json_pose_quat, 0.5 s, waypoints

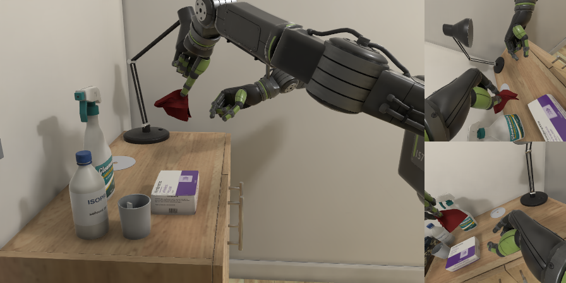R 529 -278 161, 46 71 -52, 85 -53 2, 13, tips 15 27 125, 15 66 126, 7 43 74, -10 40 66, -22 40 59. L 603 -152 255, 42 -4 -90, -9 99 -8, 0, tips 14 -38 125, 16 -53 126, 6 -45 63, -10 -43 56, -22 -42 51. Camera 484 678 405, 6 -95 -32, -100 -7 0
{"right": {"position": [0.529, -0.278, 0.161], "rotation": [0.227, -0.761, -0.427, -0.431], "gripper": 0.013, "thumb": [0.015, 0.027, 0.125], "index": [0.015, 0.066, 0.126], "middle": [0.007, 0.043, 0.074], "ring": [-0.010, 0.040, 0.066], "little": [-0.022, 0.040, 0.059]}, "left": {"position": [0.603, -0.152, 0.255], "rotation": [0.216, -0.051, 0.975, -0.030], "gripper": 0.000, "thumb": [0.014, -0.038, 0.125], "index": [0.016, -0.053, 0.126], "middle": [0.006, -0.045, 0.063], "ring": [-0.010, -0.043, 0.056], "little": [-0.022, -0.042, 0.051]}}

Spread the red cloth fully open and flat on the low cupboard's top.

{"right": {"position": [0.533, -0.219, 0.174], "rotation": [0.204, -0.747, -0.288, -0.563], "gripper": 0.009, "thumb": [0.015, 0.030, 0.125], "index": [0.015, 0.064, 0.126], "middle": [0.006, 0.043, 0.074], "little": [-0.021, 0.040, 0.059]}, "left": {"position": [0.603, -0.153, 0.254], "thumb": [0.017, -0.052, 0.121], "index": [0.019, -0.038, 0.120]}}
